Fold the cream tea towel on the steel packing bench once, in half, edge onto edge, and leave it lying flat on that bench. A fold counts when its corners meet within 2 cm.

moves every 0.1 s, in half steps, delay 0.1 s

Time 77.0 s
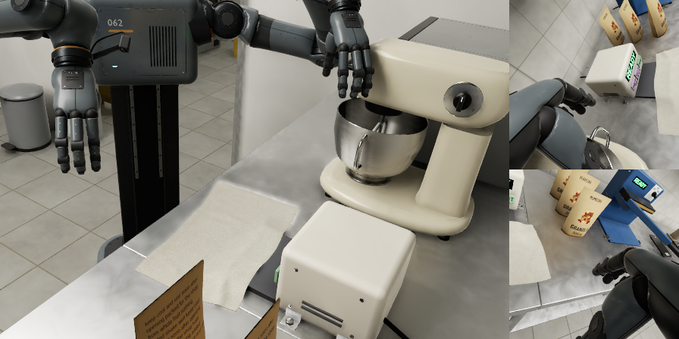C531 R435598427500600501524501403096t517487622i529606624m506607625r482607621e344565479 L548578477500600500475499597096t517513622i529394623m506393625r482393621e556587569

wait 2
Lr501511501
Lr504542495
Lr505562468
Lr503550450
Lr501522458
Lr500504480
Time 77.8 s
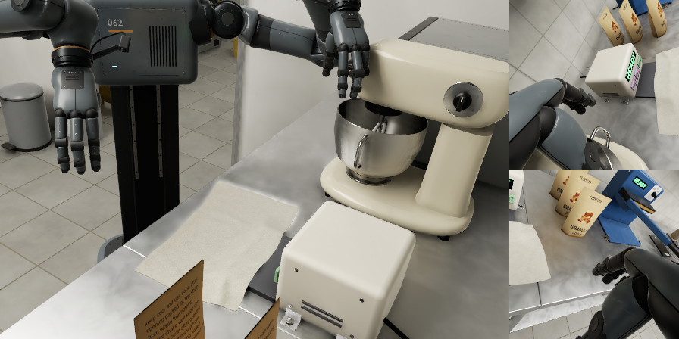C531 R434598427500600501524501403096t517487622i529606624m506607625r482607621e344565479 L548578477500600501475499597096t517513622i529394623m506393625r487457590e556587569

Lr500501493
Lr500499495
hold
Rr501490501
Rr504458495
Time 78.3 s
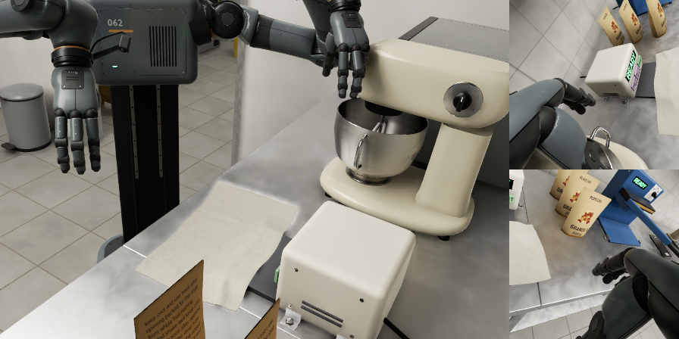C531 R434598427500600501524501403096t517487622i529606624m506607625r482607621e344565479 L548578477500600501475499597096t517513622i529394623m506393625r487460567e556587569

Rr505437468
Rr503450449
Rr501479455
hold
Rr500500493
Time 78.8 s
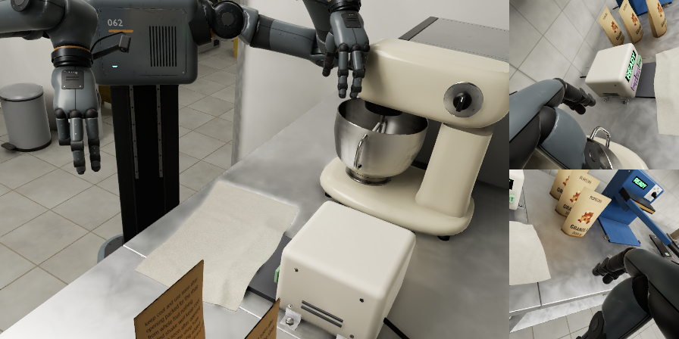C531 R434598427500600501524501403096t517487622i529606624m506607625r487540580e344565479 L548578477500600501475499597096t517513622i529394623m506393625r487459567e556587569

Lm500501500
R507504492500498500500t500506502i499494501m500494500r500500499 L487508499500498500500t500494502i499506501m500506500
R517510483500494500500t500511502i499489501m500488500 L467522498500494500500t500489502i499511501m500512500
R531516471500490500500t500512501i499489500m500488500 L443538495500490500500t500488501i499511500m500512500
R540524461500488500500t500512500i499488500m500488500 L423550494500486500500t500488500i499512500m500512500
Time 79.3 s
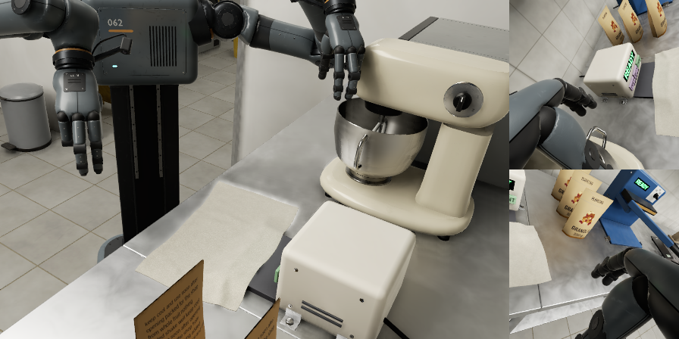C531 R436599425500600501526501404091t517493624i528599625m506601625r487540567e346565478 L544580477500600501473499596090t517507624i528401625m506400625r487459567e555588569

R545530457500486500500t500510500i499488500m500488500 L416558493500484500500t500490500i499512500m500512500
R545532457498486499500t500511500i499487500m500488500 L413560493500484500500t500489500i499513500m500512500
R545534457498486499500t500513500i499488500m500488500 L415562494499484502500t500487500i499512500m500512500
R544538459498484499500t500511500i499490500m500488500 L417564494499484502500t500489500i499510500m500512500
R541542462498484499500t500509500i500495500m500495500 L420566494499484502500t500491500i500505500m500505500
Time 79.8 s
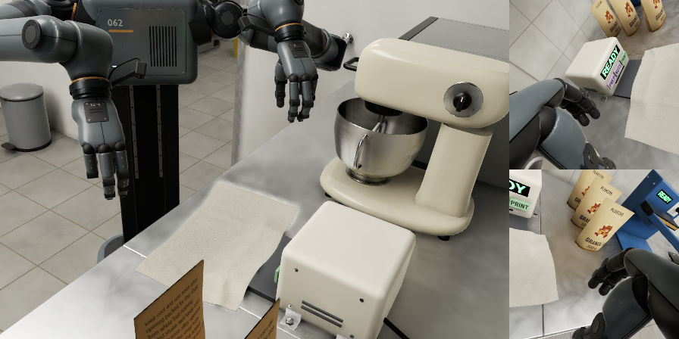C531 R448607414500600501538501408052t517511624i526579625m506581625r487540567e358570473 L522596475500600500459500591052t517489624i527421625m506419625r487459567e555589566

R539546462498486499500t500502500i500497500m500496500 L423568494500484500500t500498500i500503500m500504500
R535550467498486499500t500503500 L425574495502484501500t500497500
R531556471498486499500i500498500m500497500r500500499 L429578496499484502500i500502500m500503500
R524556476498486499500t500508499i500495500m500495499r500500497 L440578495499484502500t500492499i500505500m500505499r500500498
R517554483498486499500t500501500i500501500m500499500r500500499 L453576496500486500500t500499500i500500501m500499500r500501500
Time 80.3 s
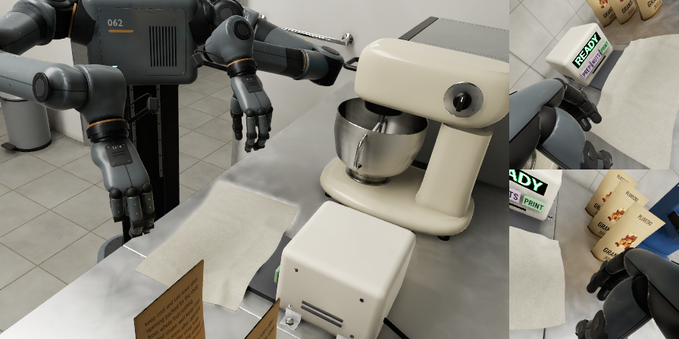C531 R459621404500600501551501414037t517519624i526573625m506573625r487540567e370577471 L501616473500600500445500584037t517481624i526427625m506427625r487459567e551596553

R511548491498490499500i500501500m500501500r500500501 L470566498500490500500i500499500m500498500
R505538497498492499500i500502500 L484554500500492500500r500500501
R501522498 L493536502502494501500
R500510500
L500502500
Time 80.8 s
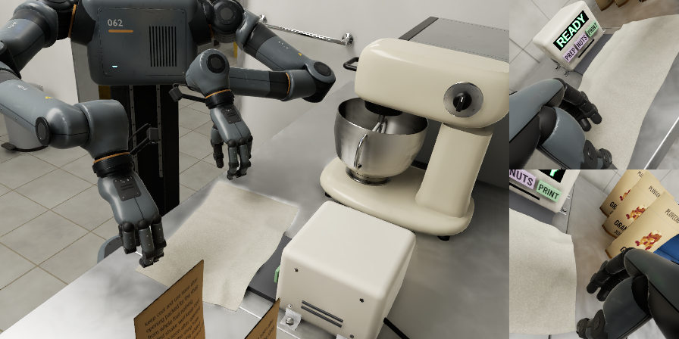C531 R461632401500600500559500419035t517521624i526573625m506573624r487540567e374582471 L493632472500600500437500578035t517479624i526428625m506427624r487460567e546604548

hold
hold
R506512505 L502514501
R516530512499498502500 L503534503
R521546516 L504548501497500500500
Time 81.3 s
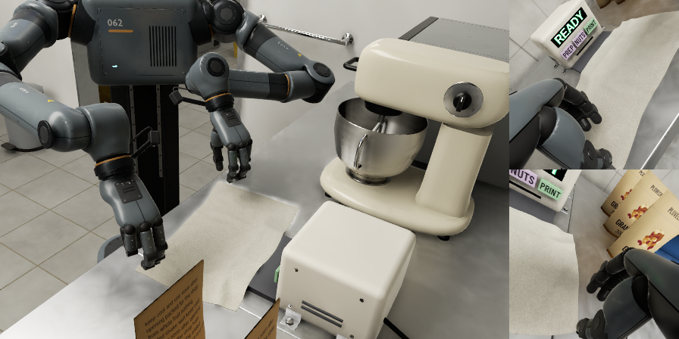C531 R462634402500600500559500419035t517521624i526573625m506573624r487540567e374583471 L493634473500600501437500578036t517479624i526427625m506427624r487460567e546605549

R516552512 L504550501
R509542505 L502538501
R502522501 L500520500
R497512500
R498510499
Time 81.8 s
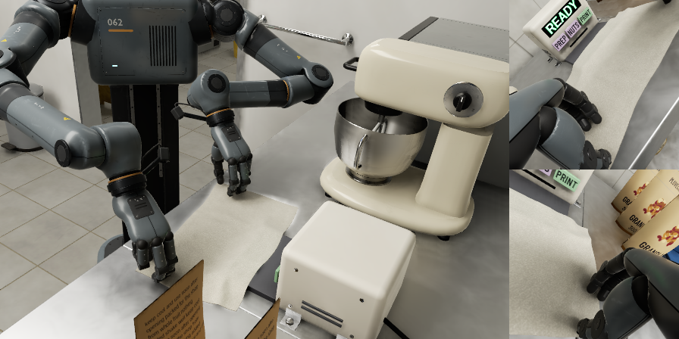C531 R465643405500600499559499420035t517521624i526573625m506573624r487540567e377587472 L494643473500600499437501578035t516479624i526427625m506427624r487460567e546607553

R500510497502500501500t500499500 L501508498
hold
Rt500499500
Ri500501500m500501500 Lt501502500
Ri500501500m500500501 Lt501500500
R500508500t500504500i500496500m500495500 Lt500495500i500505500m500505500
R500508503 L498506496t500496500
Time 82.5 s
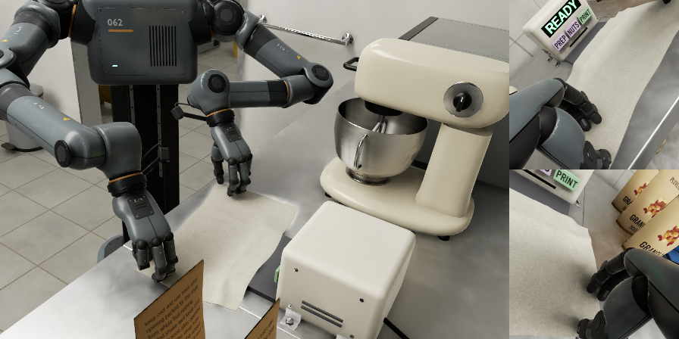C531 R465643405500600500559500420035t516521623i526573624m506573624r487540567e377587472 L494643473500600499437501578035t517479623i526427625m506427624r487460567e546607553

R502508504t501505500i500496500m500495500 L498506493t500496500i500505500m500505500
R502508504t501504500i500496500m500495500 L499506492t501496500i500505500m500505500
R502508504t501504500i500496500m500495500 L500506494t501496500i500505500m500505500
Rt501504500i500496500m500495500 L500506494t501496500i500505500m500505500
R500508503i500496500m500495500 L500506494t501496500i500505500m500505500
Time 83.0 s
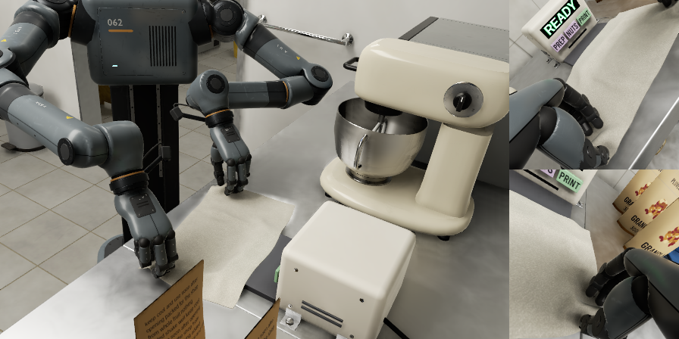C531 R466643406500600500559500420021t516527623i525566624m506564624r487540567e376587472 L493643472500600499437501578021t516474623i525436625m506436624r487460567e546608552

R500508503t500504500i500496500m500495500 L500506494t501496500i500505500m500505500
R502508501i500496500m500495500 L500504494t500496500i500505500m500505500
R502508501t500504500i500496500m500495500 L497506495t500496500i500505500m500505500
R502508504t501504500i500496500m500495500 L498506493t500496500i499505500m500505500
R502506504t501504500i500496500m500495500 Lt501496500i499505500m500505500
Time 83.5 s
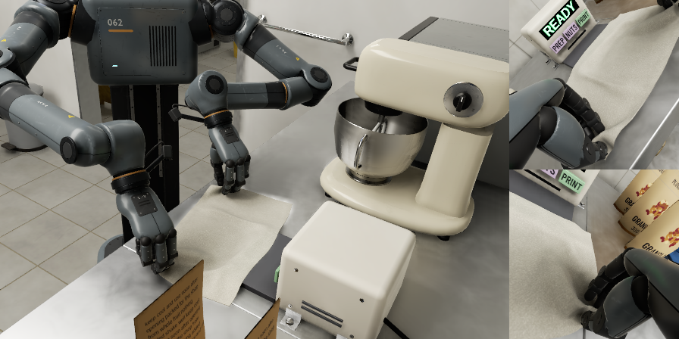C531 R466643407500600500559500420010t516531623i525560624m506557625r487540567e376587472 L493643471500600499437501578009t516469623i524443625m506443624r487460567e545608551

Rt501504500i500496500m500495500 L500504497t501496500i499505500m500505500
Rt500504500i500496500m500495500 Lt500496500i499506499m500505500
R500508500t500504500i500496500m500495500 L500506497t500496500m500505500
Rt500505500i500496500 Lt500495500m500504500
Rt501506500i500495500m500499500 L500506500t501498500i500501500m500501500
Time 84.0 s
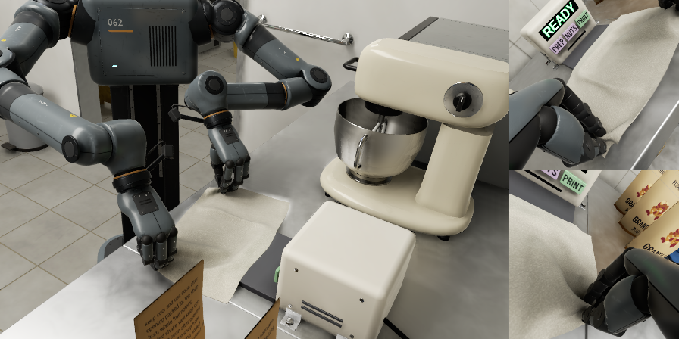C531 R467643407500600500559500420000t516536624i524553625m506550625r487540567e376586472 L493642470500600499437501578000t516465624i524450625m506451625r487460567e545608550

R498508499t501501499i500495499m500499499 Lt502488496i499506498m500505497r500500498
Rt501508498i500497499m500495498 Lt503479492i499512495m500510494r500500497
Rt502517494i499493497m500491496r500500497 Lt503474489i499514494m500512493r500500497
Rt503526490i499489495m500487493 Lr500500497
Rt503527489i499488495r500500497 Lr500500497
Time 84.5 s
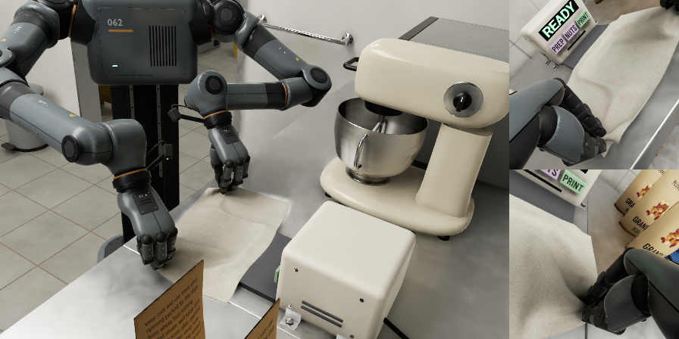C531 R467643408500600500559500420000t516536624i524551625m506549625r487540565e376586472 L493643470500600499437501578000t516464624i524450625m506452624r487460564e545608550

Rr500500497 Lr500500497
Rr500500497 Lr500500497
Rr500500497 Lr500500497
R498494499500502500500r500500497 L501494498
R497474500500506500500 L501476498503504500500r500499498
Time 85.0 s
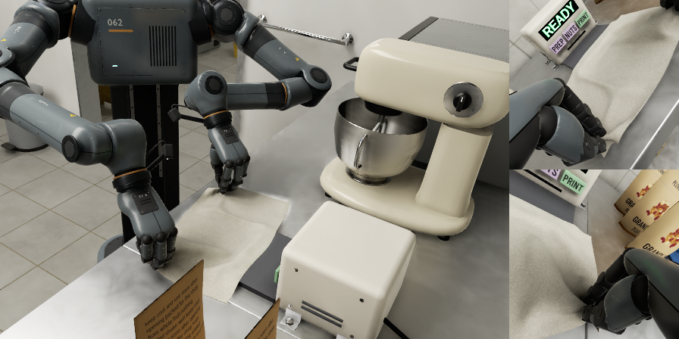C531 R467643408500600500559500419000t516537624i524551625m506549625r487540560e376586472 L493642470500600499437501578000t516463624i524450625m506452624r487460559e545608550

R489444504500510500500r500501497 L500444497500510500500
R477414511500514500500 L500416497500514500500r500499499
R466400515500516500500 L500402497501516498500r500499499
R460402518500516500500r500501499 L498400496501516498500r500499499e510460477
R459408517502516501500 L501404493500516500500
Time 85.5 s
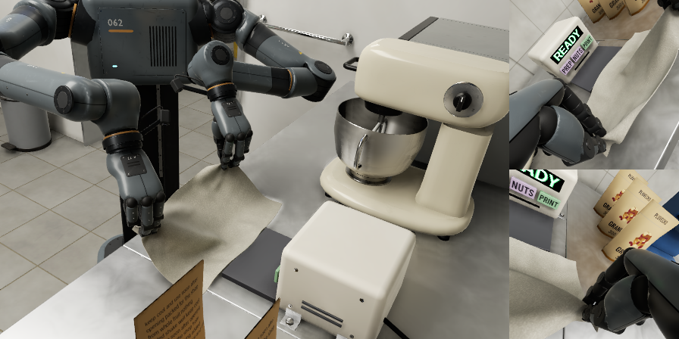C531 R461623410500600499550499413000t516537624i524551625m506549625r487541557e370578471 L493623469500600500446500584000t516463624i524450625m506452624r487458557e546603547

R461414517502516501500r500501499 L502412494500514500500
R471422515502514501500 L501422496501512498500
R484430510502512501500 L500434497501512498500e509452484
R498456499500508500500 L509460492502508501500e516454503
R518488486 L522490484e512478513
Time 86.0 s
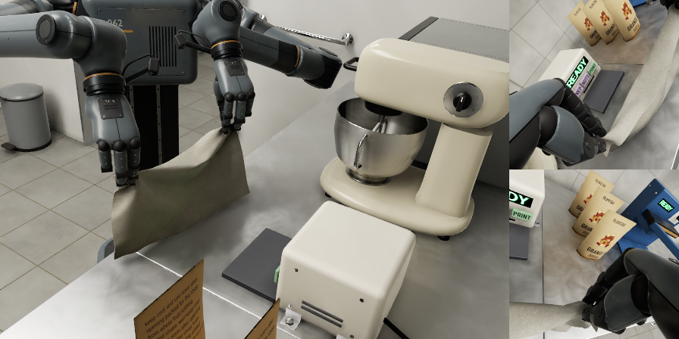C531 R453602413500600500538500407000t516537624i524551625m506549625r486543556e363567472 L493602467501600500457500590000t516463624i524450625m506452624r486458556e548592541

R534516477498500499500 L534516474
R545532467494500498500 L545534467
R547540464493500499500 L547540464
R546544466494500498500 L546542466
R543546469493500496500 L545544467
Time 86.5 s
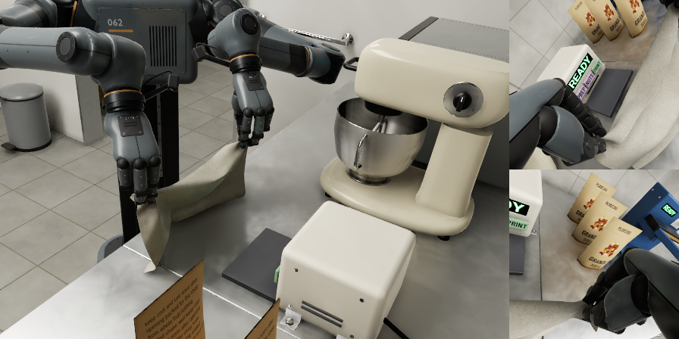C531 R464609405501600497537497407000t517537624i524551625m506549625r486543556e373568470 L504608460500600501457499590000t516463624i524450625m506452624r486458556e550591546

R540550469493500496500 L543548469
R542552470493500496500 L542552470e498526514
R542552470491500498500 L539552471
R538548472493500496500 L535548472
R532544475494500498500 L534542477
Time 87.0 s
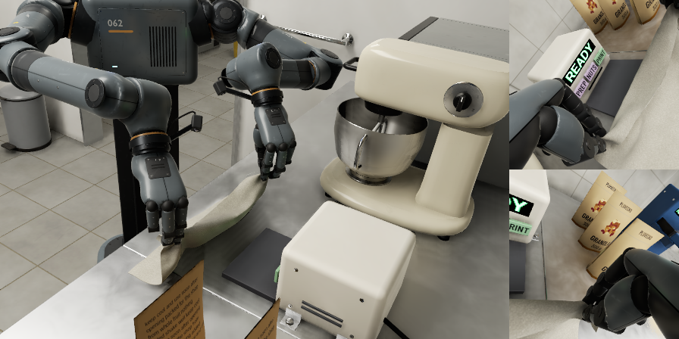C531 R474621398503600491537491408000t517538624i524551625m506549625r486543556e387574471 L515621452500600502457499590000t516463624i524450625m506452624r486458556e550596550

R526538480494500498500 L527534481
R522528484 L520528483
R514518491 L512518489
L505506497
hold
